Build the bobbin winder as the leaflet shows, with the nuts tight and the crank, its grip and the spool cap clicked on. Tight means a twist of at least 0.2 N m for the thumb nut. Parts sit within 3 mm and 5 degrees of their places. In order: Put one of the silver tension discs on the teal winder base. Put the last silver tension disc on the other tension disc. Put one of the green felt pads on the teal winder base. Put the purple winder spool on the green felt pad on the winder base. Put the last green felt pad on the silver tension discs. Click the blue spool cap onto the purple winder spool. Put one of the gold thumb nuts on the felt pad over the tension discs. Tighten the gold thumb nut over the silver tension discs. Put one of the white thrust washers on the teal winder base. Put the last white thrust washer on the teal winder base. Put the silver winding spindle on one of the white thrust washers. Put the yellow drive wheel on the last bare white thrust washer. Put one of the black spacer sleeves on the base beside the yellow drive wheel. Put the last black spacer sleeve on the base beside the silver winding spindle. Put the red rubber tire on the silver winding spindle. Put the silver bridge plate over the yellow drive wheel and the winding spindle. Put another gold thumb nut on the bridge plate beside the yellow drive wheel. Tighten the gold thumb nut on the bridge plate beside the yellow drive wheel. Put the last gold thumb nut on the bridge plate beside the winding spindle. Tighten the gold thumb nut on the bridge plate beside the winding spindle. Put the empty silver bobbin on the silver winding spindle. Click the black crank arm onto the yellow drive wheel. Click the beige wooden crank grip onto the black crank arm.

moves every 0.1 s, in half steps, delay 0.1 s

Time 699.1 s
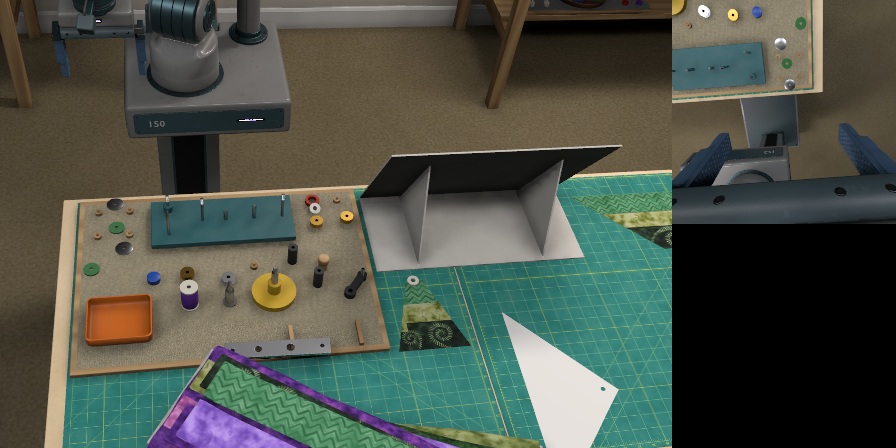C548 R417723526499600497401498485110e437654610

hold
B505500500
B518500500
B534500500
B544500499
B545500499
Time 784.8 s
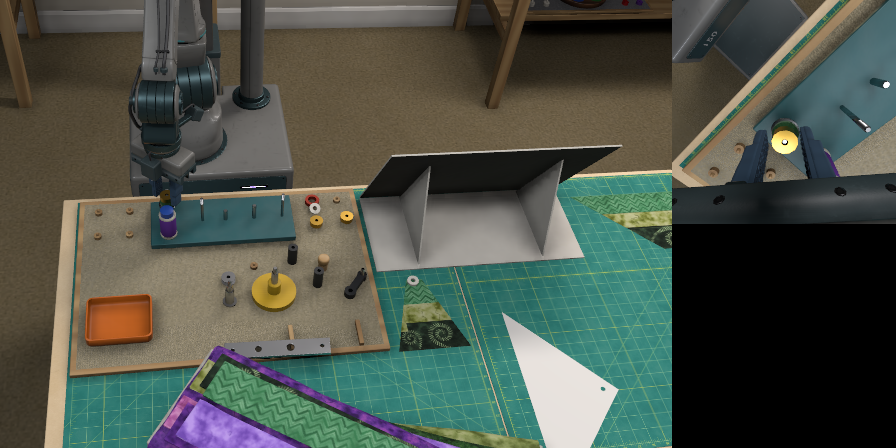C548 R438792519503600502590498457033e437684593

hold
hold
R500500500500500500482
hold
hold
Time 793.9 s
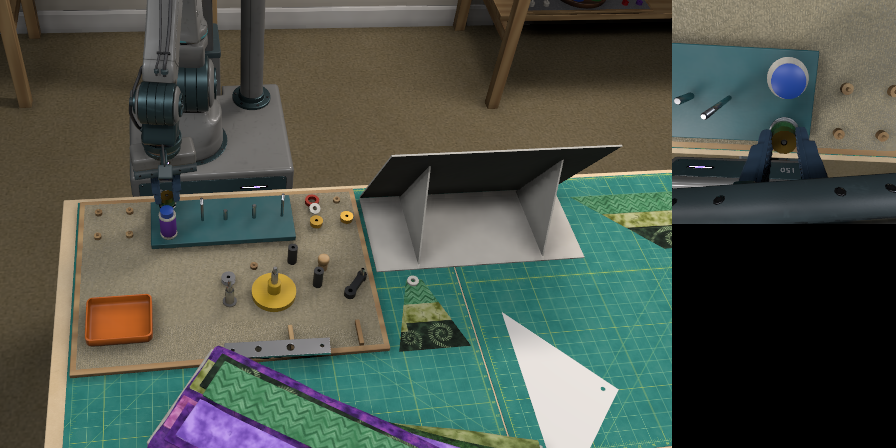C548 R439792521499600497402498483023e439684593

R500500500500616500500
R500500500500616500500
R500502500500616500500
R500502500500616500500
R500502500500616500500
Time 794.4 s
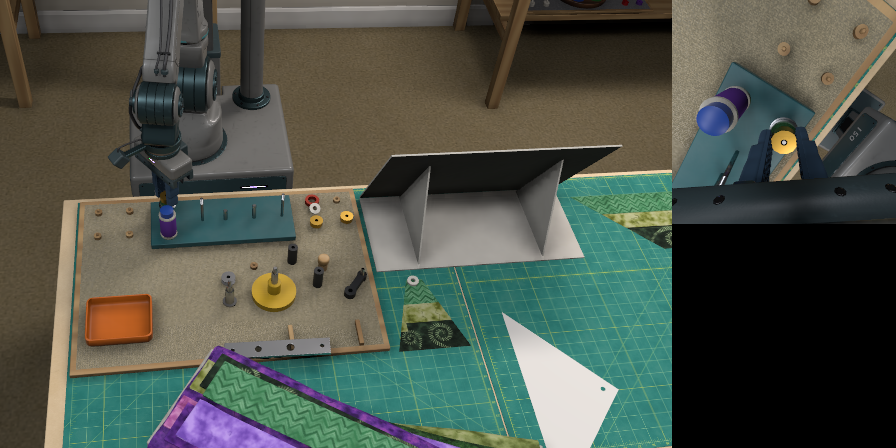C548 R440792520496600500445498584023e440684592

R500502500500616500500
R501502498500616500500
R501502498500616500500
R501502498500616500500
R501502498500616500500
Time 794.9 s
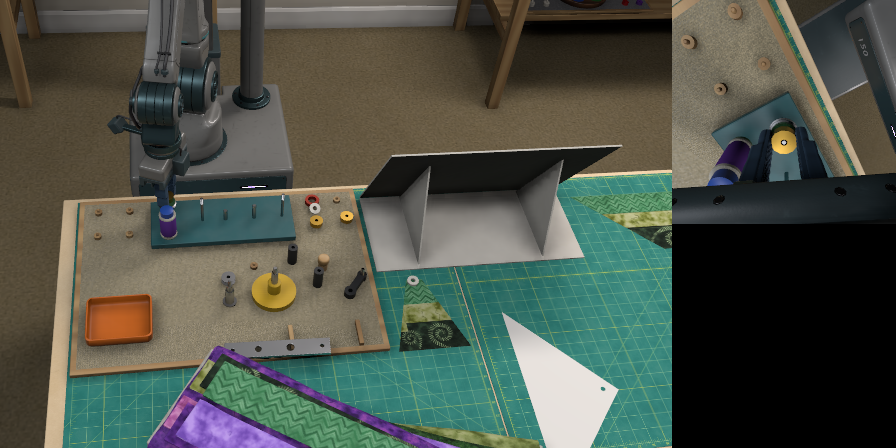C548 R439792519498600503537498593023e441684592

R501502498500616500500
R500502500500608500500
R500502500500568500500
R500502500500526500500
hold
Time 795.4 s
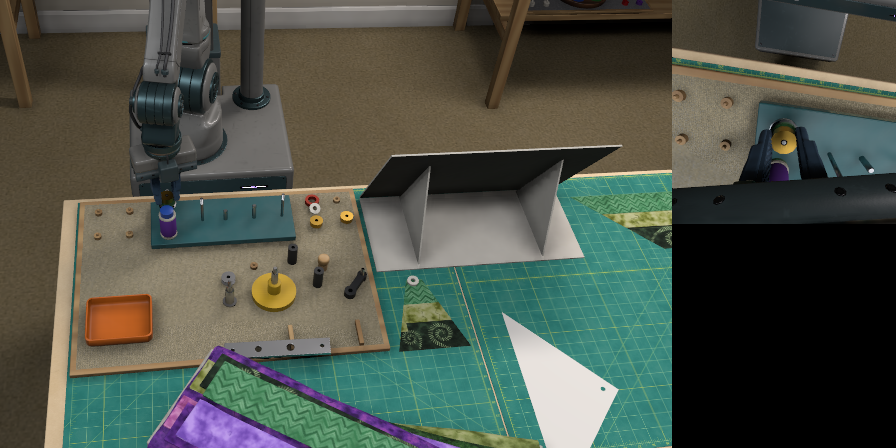C548 R438792519501600504594498535023e442684592

hold
R501502498500500500514
R501502498500500500509
hold
hold
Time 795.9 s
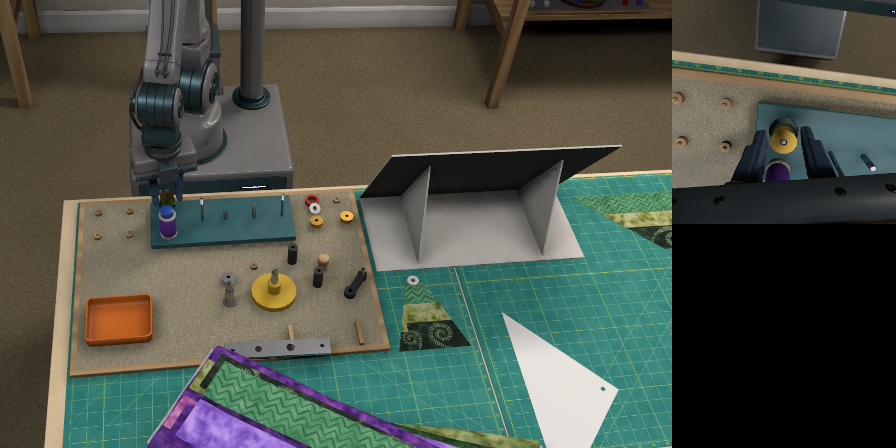C548 R439792519501600504594498535032e442684592

R497500501500492500500
R498500499500452500500
R500500500500410500500
R500498500500388500500
R500498500500384500500
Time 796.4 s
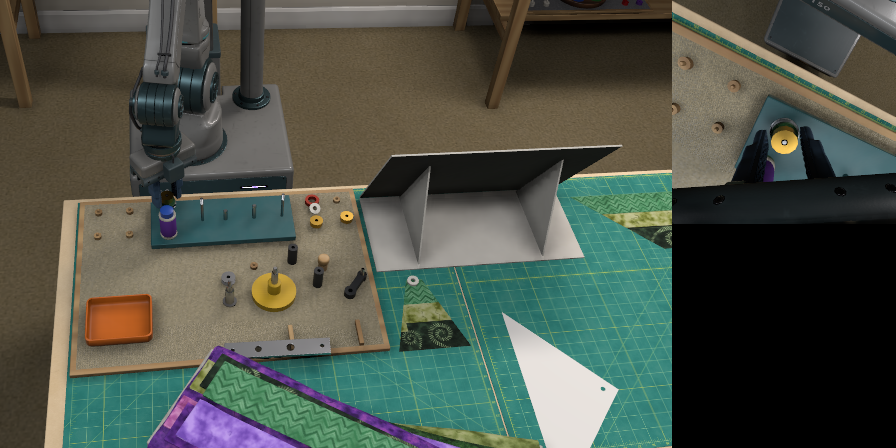C548 R439792519499600503562498578032e441684592

R500500500500384500500
R500500500500384500500
R500500500500384500500
R500500500500386500500
R502500501500386500500
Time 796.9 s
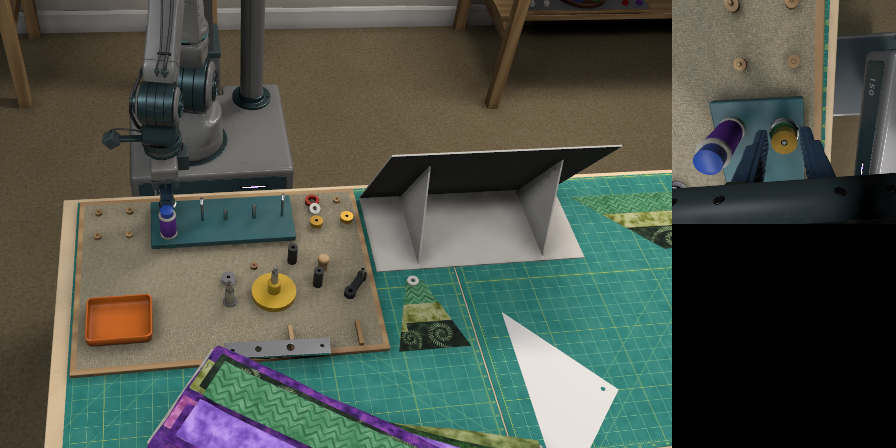C548 R440792519496600501472498596032e441684592

R502500501500384500500
R500498500500384500500
R499498502500384500500
R499500502500384500500
R500502500500384500500
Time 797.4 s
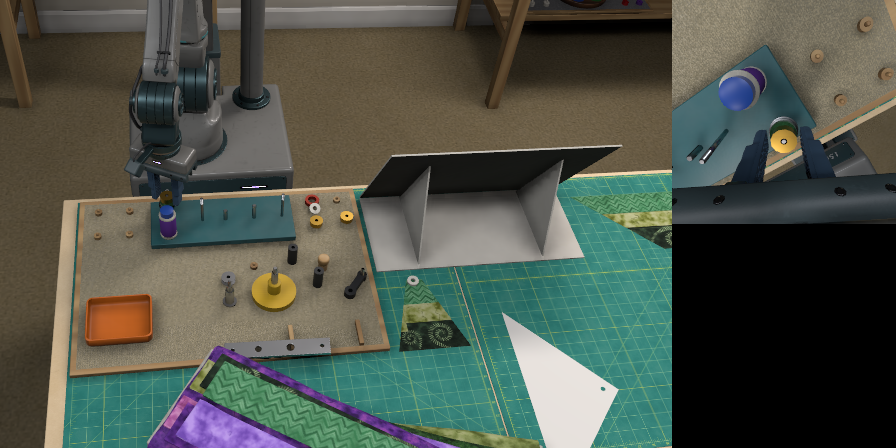C548 R440792521498600497401499513032e439684593

R500500500500384500500
R500500500500384500500
R500500500500384500500
R501500498499386502500
R500500500499384502500
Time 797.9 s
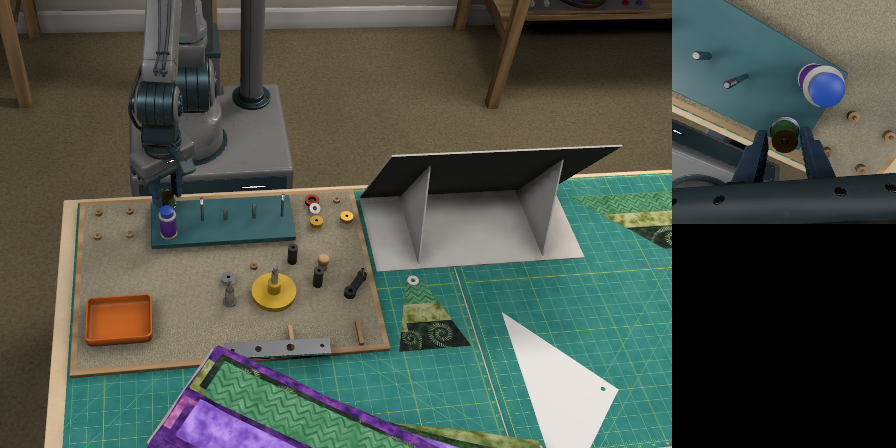C548 R439792521502600497432499427032e439684593

R499500502500384500500
R498500499500384500500
R498500499500386500500
R500500500500386500500
R502500501500384500500
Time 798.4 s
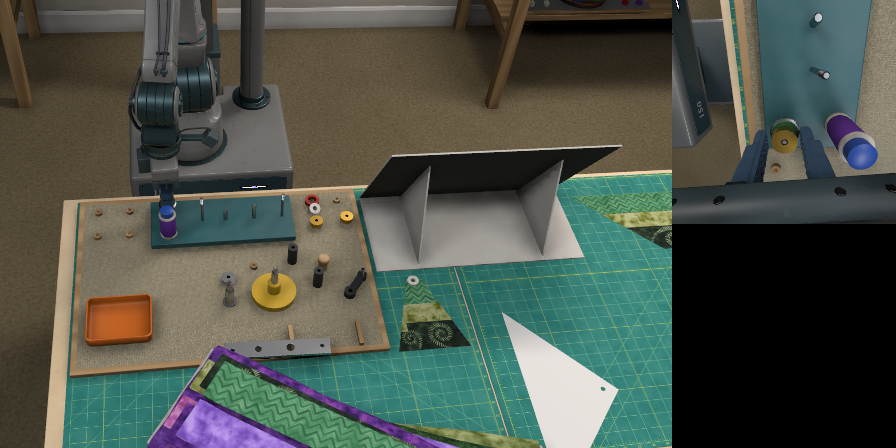C548 R438792520504600499530498405032e438684592

R499500502500384500500
R499500502500392500500
R499500502500432500500
R500500500500474500500
hold
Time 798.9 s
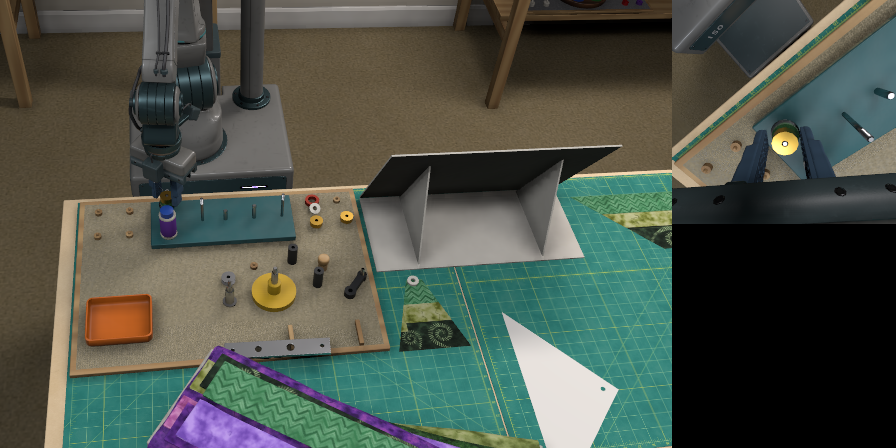C548 R438792520503600502591498459032e437684593

hold
R500500500500500500483
hold
hold
hold
R497500501500508500500
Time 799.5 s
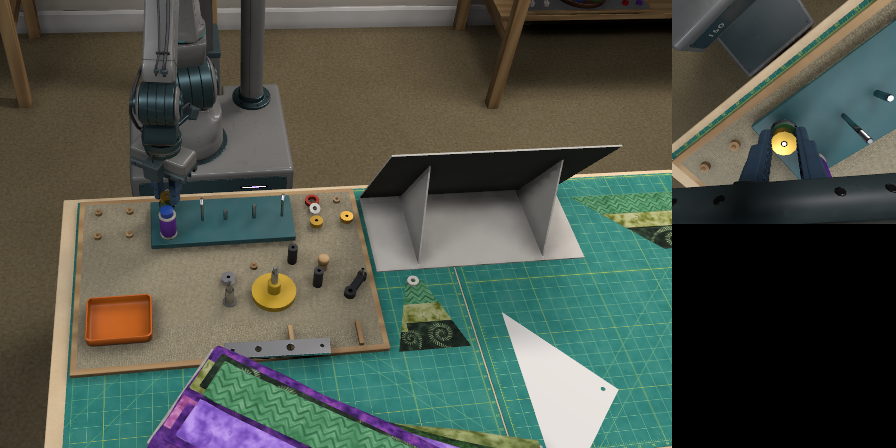C548 R438792520503600502591498459023e437684593

R498500499500546500500
R498500499500588500500
R498500499500610500500
R498500499500614500500
R498500499500614500500
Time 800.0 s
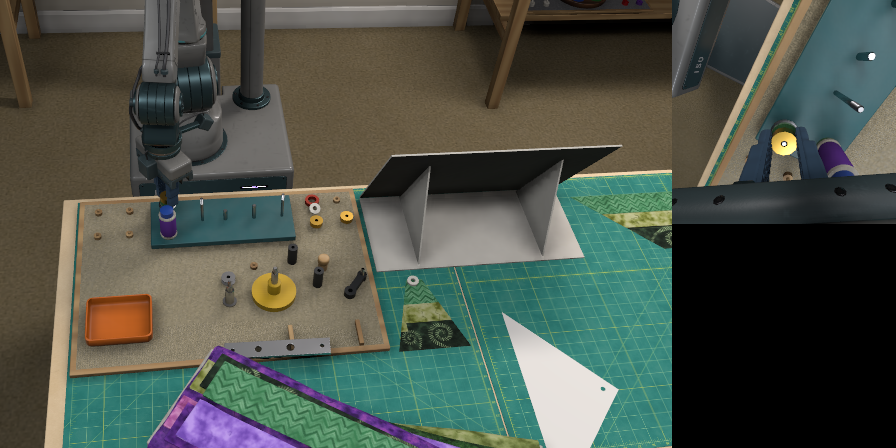C548 R438792520504600500550498413023e437684592

R497500501500614500500
R497500501500616500500
R497500501500616500500
R499500502500614500500
R499500502500614500500
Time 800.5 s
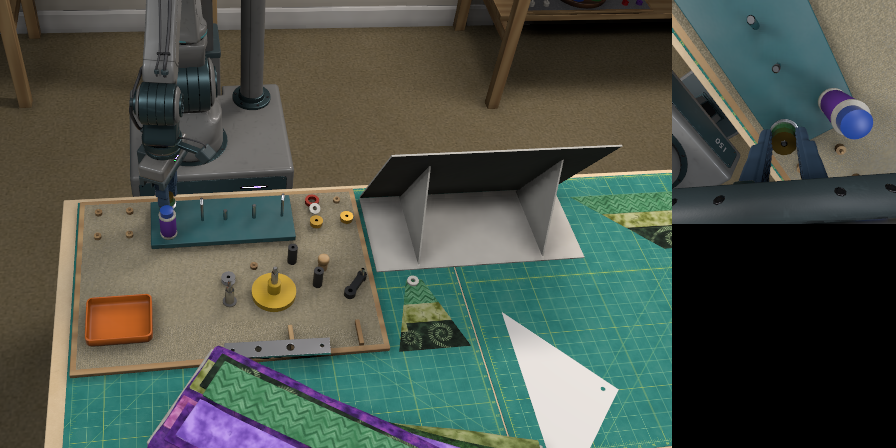C548 R439792521502600497451498413023e438684592

R499500502500614500500
R501500503500614500500
R501500503500616500500
R501500503500616500500
R502500501501614498500
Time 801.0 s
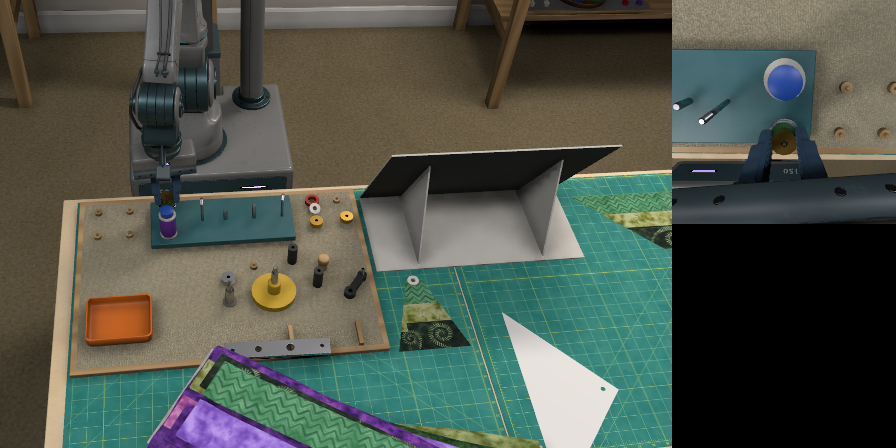C548 R439792521498600496400498497023e439684592

R502500501501614498500
R502498501501614498500
R502500501500614500500
R502500501500614500500
R502500501500614500500
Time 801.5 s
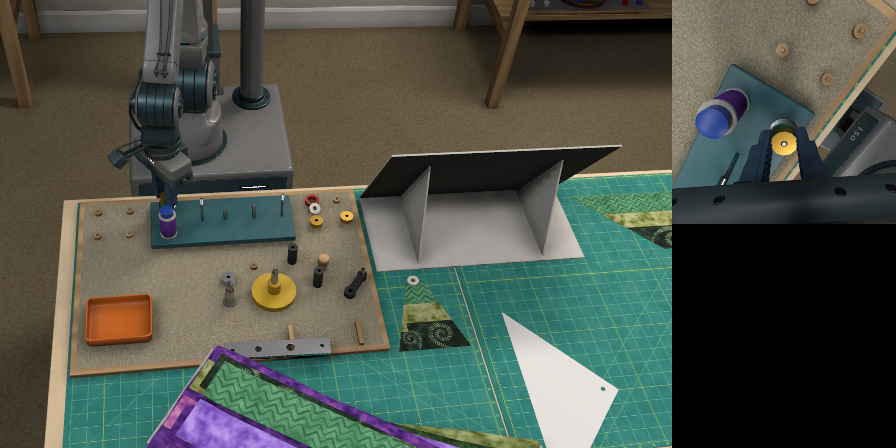C548 R440792520496600499438498578023e440684592

R504500500500614500500
R504500500500614500500
R504500497498614499500
R504500497498614499500
R504500497498614499500
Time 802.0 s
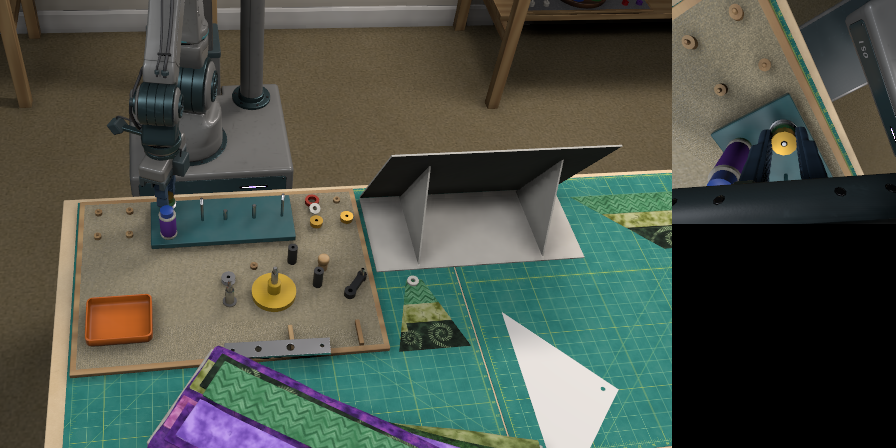C548 R439793519498600503545498589023e441684592

R504500497498608499500
R504500497498570499500
hold
R501500498500508500500
hold
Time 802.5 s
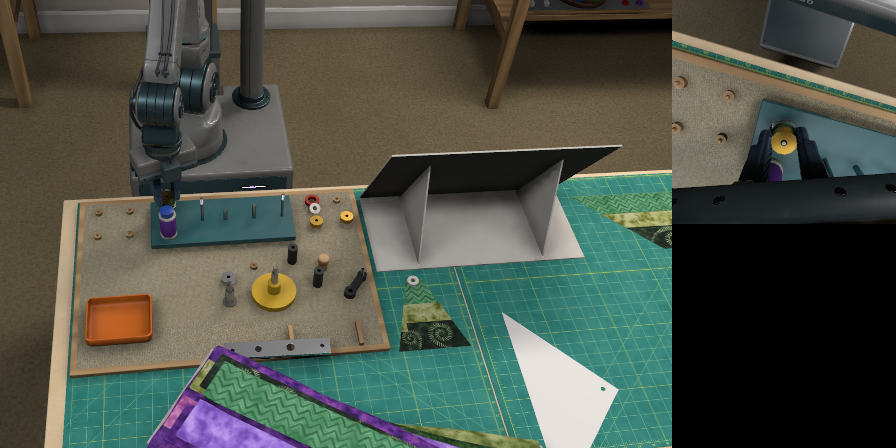C548 R439793519500600504587499549024e442684592

hold
R501500498498502499514
R501500498498502499510
hold
hold
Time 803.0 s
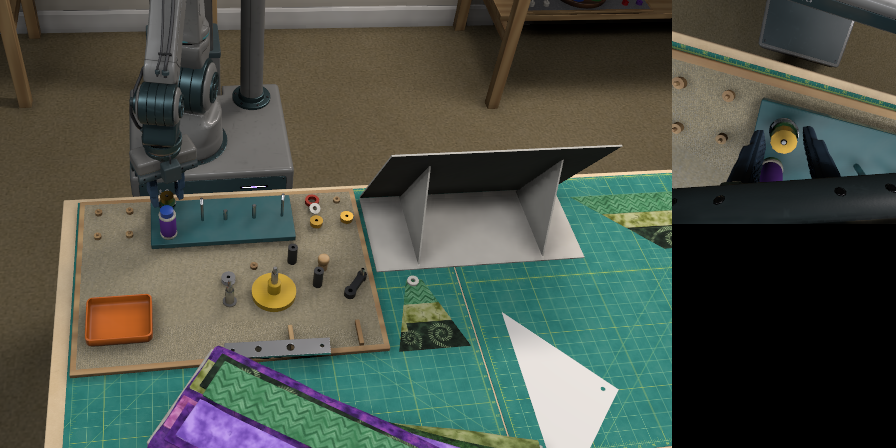C548 R439793519500600503588498548034e442684592

hold
hold
R502476501
R506452501502494501500
R526444503506470501500
R548452504513442501500
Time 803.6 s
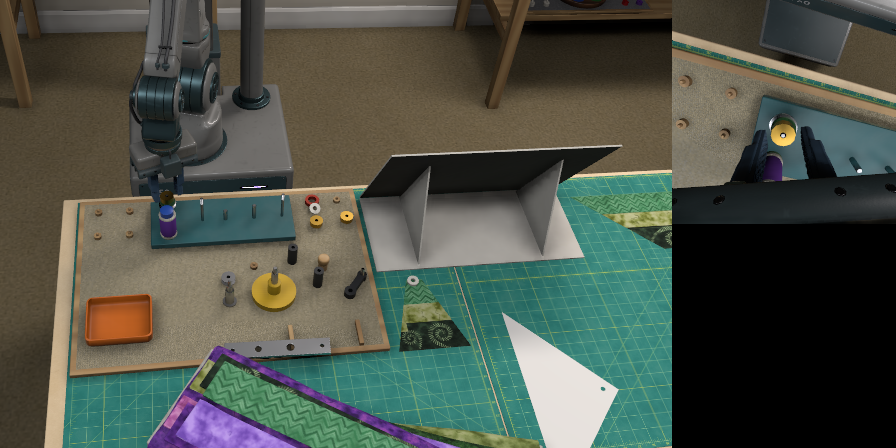C548 R440786519500600504586498551034e442684596

R565468502518422501500
R571484503522414498504
R575492505524410495500
R575492510523410492497
R575494510523410488500
